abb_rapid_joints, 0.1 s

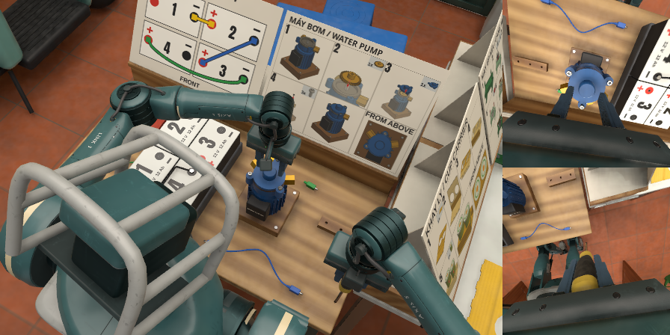R joints 110 79 -71 139 -57 111 -113, 244 -282 327, 0 0 -100, 0 -100 0, 29. L joints 87 9 -80 83 -94 98 -106, 462 -22 207, 0 -1 -100, -2 100 -1, 46. Torso joints 350. Base. Camera -98 -231 1163, 48 22 -85, 47 -88 3
T_ROB_R: MoveAbsJ [109.8,79.2,-71.1,139.1,-56.9,110.9,-113.3], vmax, fine, tool0;
T_ROB_R: g_MoveTo 28.8;
T_ROB_L: MoveAbsJ [86.9,9.0,-80.3,83.0,-93.9,98.4,-105.7], vmax, fine, tool0;
T_ROB_L: g_MoveTo 45.7;
Set_torso [350.0];
Set_base [0.0,0.0,0.0];

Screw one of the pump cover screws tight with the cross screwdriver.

T_ROB_R: MoveAbsJ [109.8,79.1,-71.0,139.1,-56.8,110.9,-113.2], vmax, fine, tool0;
T_ROB_R: g_MoveTo 0.1;
T_ROB_L: MoveAbsJ [86.9,10.3,-77.6,81.8,-90.3,99.0,-104.2], vmax, fine, tool0;
